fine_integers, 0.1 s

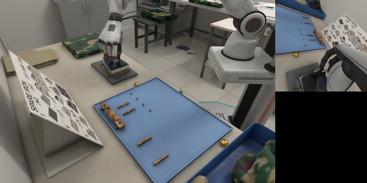R 720 110 100, 0 1 -100, 17 98 1, 15, tips 20 40 155, 30 90 156, 9 63 99, -14 59 88, -30 57 79. Base. Camera 537 955 551, 7 -79 -61, -100 -8 -2
72009,10962,9997,2723,31288,82,1502,1967,4044,15455,3030,9016,15596,922,6335,9872,-1392,5898,8815,-3042,5718,7930,0,0,0

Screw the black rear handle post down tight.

72040,10950,10014,2748,31295,79,702,667,4644,15455,4130,8416,15596,919,6334,9884,-1396,5891,8823,-2997,5726,7938,15,13,-1
